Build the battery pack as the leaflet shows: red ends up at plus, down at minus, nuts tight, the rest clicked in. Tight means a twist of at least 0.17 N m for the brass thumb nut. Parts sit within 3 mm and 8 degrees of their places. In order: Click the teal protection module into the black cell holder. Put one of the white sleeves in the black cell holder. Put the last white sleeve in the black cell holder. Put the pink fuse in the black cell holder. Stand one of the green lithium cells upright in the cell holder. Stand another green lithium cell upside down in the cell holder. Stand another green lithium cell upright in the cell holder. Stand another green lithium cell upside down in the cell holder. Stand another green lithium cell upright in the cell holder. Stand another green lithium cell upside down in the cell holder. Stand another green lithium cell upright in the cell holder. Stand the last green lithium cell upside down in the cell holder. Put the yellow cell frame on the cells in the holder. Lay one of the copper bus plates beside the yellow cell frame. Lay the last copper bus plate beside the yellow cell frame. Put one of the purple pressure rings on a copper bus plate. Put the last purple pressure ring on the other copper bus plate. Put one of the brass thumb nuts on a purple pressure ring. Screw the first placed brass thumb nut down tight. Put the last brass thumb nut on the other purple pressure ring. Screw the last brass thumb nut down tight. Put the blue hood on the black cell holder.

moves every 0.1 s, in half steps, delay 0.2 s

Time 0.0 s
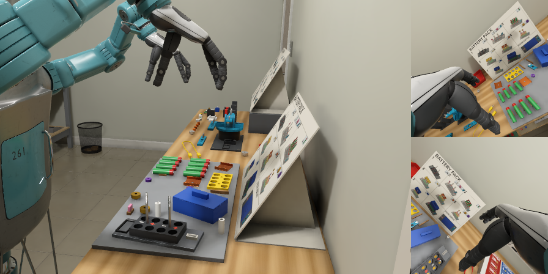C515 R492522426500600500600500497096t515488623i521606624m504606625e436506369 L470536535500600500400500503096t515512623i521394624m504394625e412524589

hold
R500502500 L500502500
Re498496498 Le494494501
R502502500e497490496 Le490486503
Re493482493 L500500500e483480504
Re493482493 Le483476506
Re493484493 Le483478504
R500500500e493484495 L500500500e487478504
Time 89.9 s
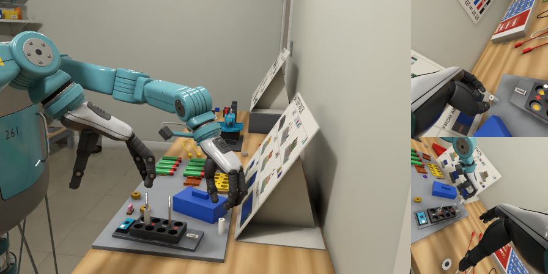C515 R462560392500600500598500522096t515488623i521606624m504606625e394523330 L511587433499600500422499562022t515472624i524434625m506435625e448538506

hold
hold
hold
L497522490e497504492
L494542481500500498500e494508481
L496544481e492512481
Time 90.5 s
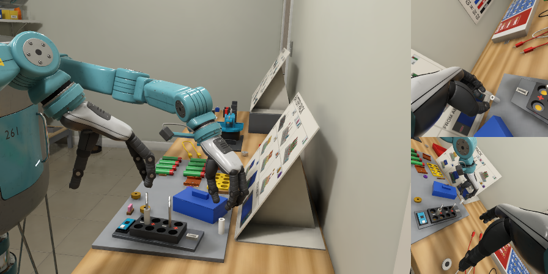C515 R462560393500600500598500522096t515488623i521606624m504606625e394523330 L512588433500600500422500562022t515472624i524434625m506435625e448538505

L499534492e494514487
L500526498e495512493
L500518500
L500512500
hold
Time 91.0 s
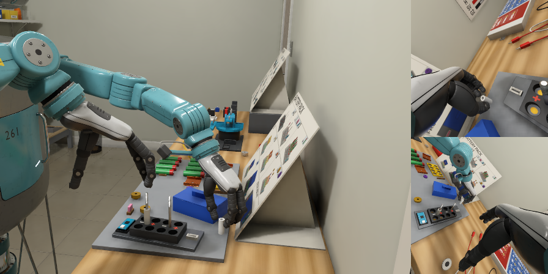C515 R462559393500600500598500522096t515488623i521606624m504606625e394523330 L511597430501600500422500562022t515472624i524434625m506435625e447541502

hold
hold
Lt500495500i500505500m500504500
hold
Li500505500m500504500
Lt500496500i500505500m500505500
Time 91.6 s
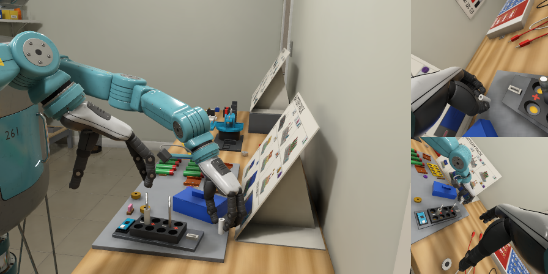C515 R462559393500600500598500522096t515488623i521606624m504606625e394523330 L511598430500600500422500562018t515470624i524436625m506437625e447541501

Li500505500
Lt500497500i500506500m500505500
Lt500496500i500506500m500505500
Lt500501500i500506500m500505500
Lt500497499i499502499m500501499
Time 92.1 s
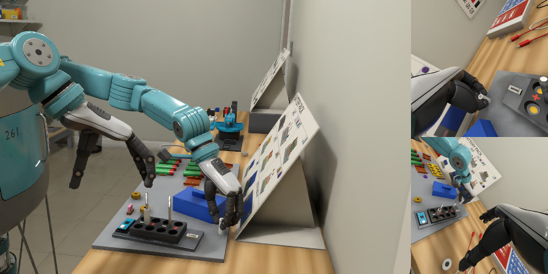C515 R462560393500600500598500522096t515488623i521606624m504606625e394523330 L511598430501600500422500562007t515465624i524444626m506443625e447541501

Lt501492497i499502498m500501498
Lt501490497
Li499503499m500503499
L500492500i499504499
L500482500
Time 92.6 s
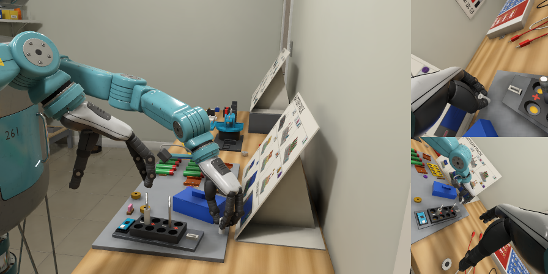C515 R462560393500600500598500522096t515488623i521606624m504606625e394523330 L511598430501600500422500562004t515464624i524445625m507443625e447541501

L496462499500502500500m499504498
L486440496500504500500
L469424494500512500500
L443422489500522500500
L425426485500530502500e511466542
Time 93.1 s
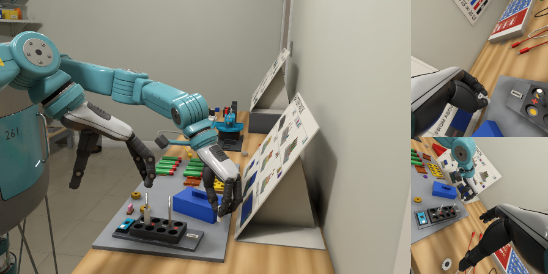C515 R462560393500600500598500522096t515488623i521606624m504606625e394523330 L509589429501600500423501564004t515463624i524445626m506444625e448538504

L414432481500534502500e508466535
L414448481500534502500
L417468483500532502500
L437486488500526502500
L469496494
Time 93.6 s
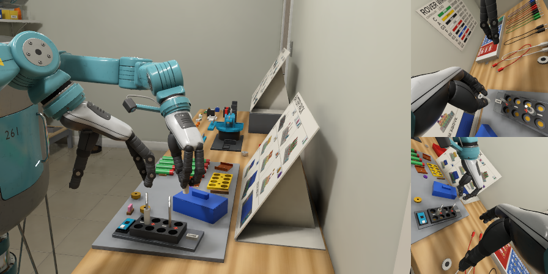C515 R462559393500600500598500522096t515488623i521606624m504606625e394523330 L489572425501600500443501582004t515464624i524445626m506444625e451530513

hold
hold
hold
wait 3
L500508500494500499500
L500518502488500498500
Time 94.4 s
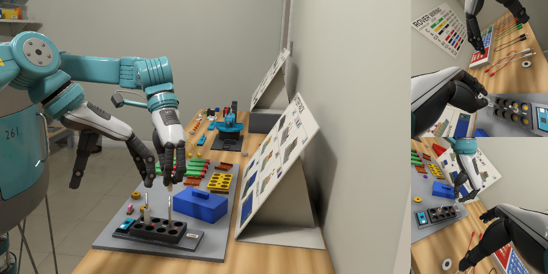C515 R462560393500600500598500522096t515488623i521606624m504606625e394523330 L483571424500600499450500587004t515464624i524445626m506444625e451530515

L499522504488500498500
L502520502
L500514498
hold
hold
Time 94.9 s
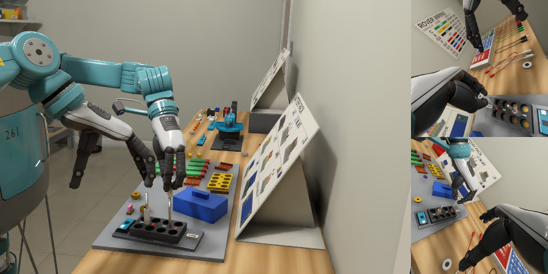C515 R462559393500600500598500522096t515488623i521606624m504606625e394523330 L483575424501600493450507586004t515464624i524445626m506444625e451534518

Li499505498
hold
hold
L500520500
L500542500
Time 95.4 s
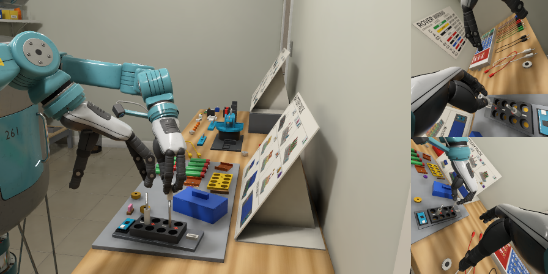C515 R462560393500600500598500522096t515488623i521606624m504606625e394523330 L483575424501600493450507586003t515464624i524446625m506444625e451535518

L500554502
L500552500e496520499
L500546500
L500540500
L500532500
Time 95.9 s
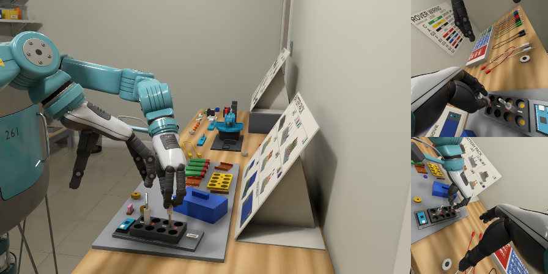C515 R462559393500600500598500522096t515488623i521606624m504606625e394523330 L483585424501600493450507586003t515464624i524446625m506444625e450540518

L500522500
L500510500
L500504500
hold
Lt502494499m500503499
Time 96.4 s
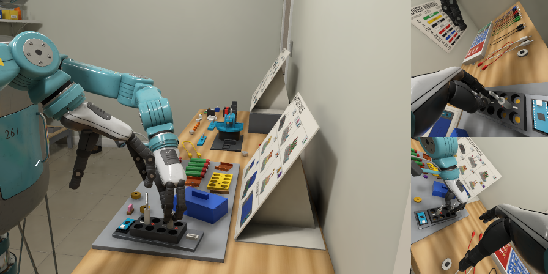C515 R462560393500600500598500522096t515488623i521606624m504606625e394523330 L483592424501600493450507586003t515464624i524446625m506444625e449543518

Lt502496499i499503499m500502499
hold
hold
hold
Ri501500500
Ri502500500m501500500
Rm502500500
Ri502500500m502500500
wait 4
R499502506t500505501i500492501m500494500 Lt501497500i499502500m500501500
R498506514500502500500t500510501i500486501m500489500 L500500500t500501500i500501500m500501500
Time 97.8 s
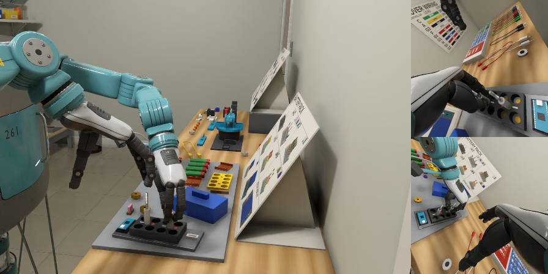C515 R462559393500600500598500522096t515488623i524605624m506606625e394523330 L483592424501600493450507586004t515464624i524446625m506444625e449543518

R497510520500504500500t500512501i500486500m500488500 L500498500i500499500m500499500
R497510522500506500500t500513500i500489500m500488500 L500498500t500502500i500498500m500498500
R494512528500506500500t500512500i500488500m500488500 Lt500502500i500497500m500497500
R494514533500506500500t500512500i500487500m500488500 L500494500t500503500i500497500m500497500
R495518538500506500500t500513500i500488500m500488500 L500474500t500506500i500490500m500493500
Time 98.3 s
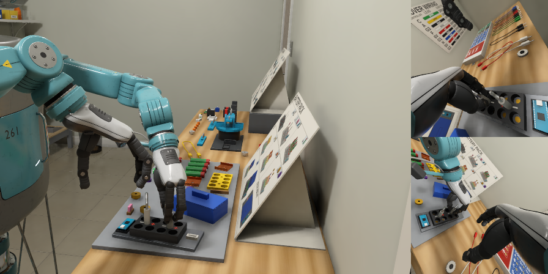C515 R462561397500600500598500519071t515503624i524587625m506591625e397523331 L483592424501600493450507586008t515466624i524444626m506442625e449543518

R495518542500508500500t500511500i500488500m500488500 L500450500
R493518541500508500500t500510500i500488500m500488500 L500420500m500495500
R493518541500508500500t500509500i500488500m500488500 L499404506
R493520539500508500500t500510500i500494500m500488500 L495420540502492500500e507452537
R493520539500506500500t500510500i500495500m500495500 L488448577502482500500e503464573
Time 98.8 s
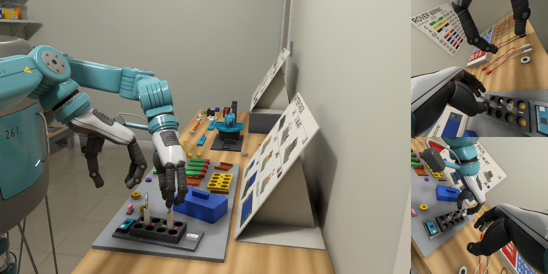C515 R460565406500600500599500513037t515519624i524569626m506574625e407524335 L483582424501600493450507586022t515472624i524435626m506435625e450538518

R495518542500506500500t500506500i500497500m500494500 L485468601502478500500e496478594
R493518541500508500500t500504500 L482476607502478502500e488486595
R493520541500508500500t500501499i500498499m500499499 L482482607502476502500e482488594
R493518541500508500500t500506499i499497499m500498499 L482484607504476502500
R495520540500508500500t500501500i500499500m500499500e543504542 L484486609504476502500
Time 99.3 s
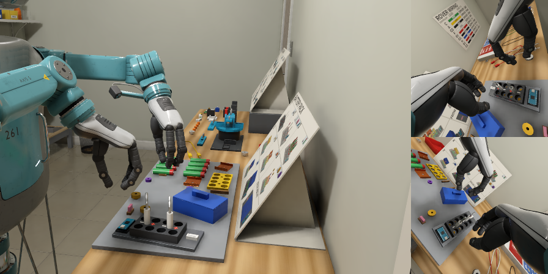C515 R458571418500600500600500505015t515531625i524561626m506561626e419526343 L480568446502600494437506577023t515472624i524434626m506434625e450530536

R495520540500508500500t500504499i500499500m500497500 L484486611504476502500
R493520539500506500500t500507498i500497499m500496499 L482488611502476502500
R493520539500506500500t500500501i500501500m500501500 L482488609502476502500
R493520539500508500500 L482490609504476502500
R495520540500508500500t500496501i500503501 L484490609504476502500e438486577
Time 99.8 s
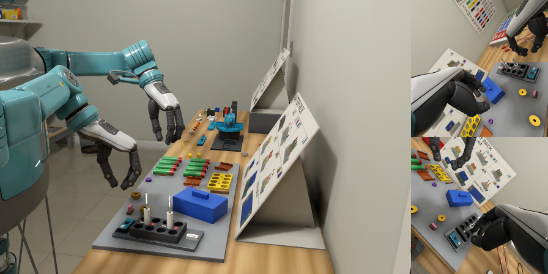C515 R457576428500600500600500499005t515537623i524557624m506558624e430529353 L475564474502600496422504562023t515472624i524434626m506434625e441528560

R495520540500506500500 L484490609504476502500
R493522539500506500500 L482490609504476502500
R493524539500508500500 L482490609502476502500
R493524539500508500500 L484490607502476502500
R493524537500506500500e522502549 L484490607504478502500
